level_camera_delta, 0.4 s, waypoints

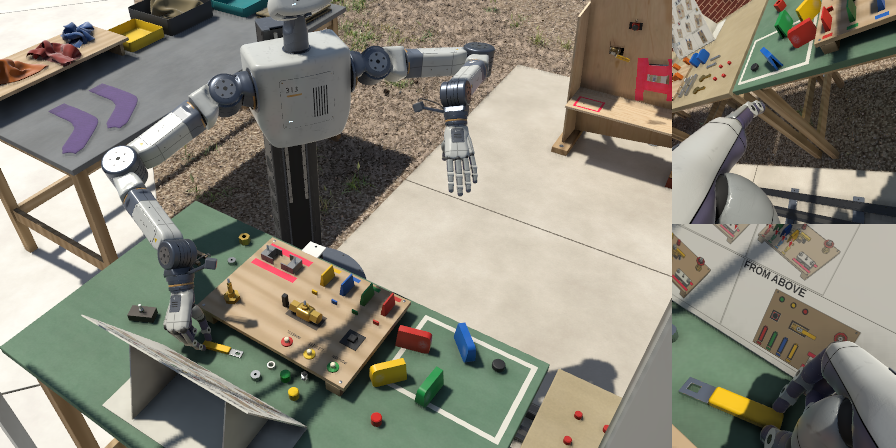R -349 1159 921, 38 92 -13, -32 0 -95, 6, tips 17 30 124, 17 58 125, 7 45 63, -10 43 56, -22 42 51. L 287 1006 1365, 0 100 0, -1 0 100, 96, tips 17 30 115, 27 -143 97, 4 -154 102, -18 -145 97, -38 -123 85. Base. Camera 2013, -2 65 76, 100 3 0

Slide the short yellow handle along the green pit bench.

R499502500500500500499t499499500i500501500m500500500r500500500l501499500 L500500500t500502499i500500500l500499500 B500500500
